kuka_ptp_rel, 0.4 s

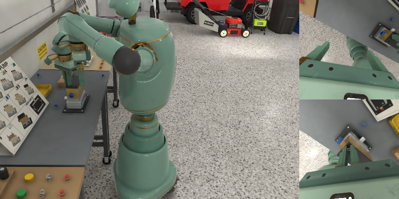R joints 116 1 -102 91 -100 94 16, 419 66 1006, -1 0 -100, 68 -73 -1, 9. L joints 140 65 -104 128 -103 121 -155, 350 271 1122, 0 0 -100, 5 -100 0, 110. Torso joints 297. Base. Camera 331 1276 1567, -24 -84 -49, -97 25 4

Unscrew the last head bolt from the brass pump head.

R: PTP_REL {A1 1.71, A2 -0.70, A3 -1.83, A4 -0.27, A5 2.46, A6 -1.71, A7 -45.39}
R: GRIP(6.9)
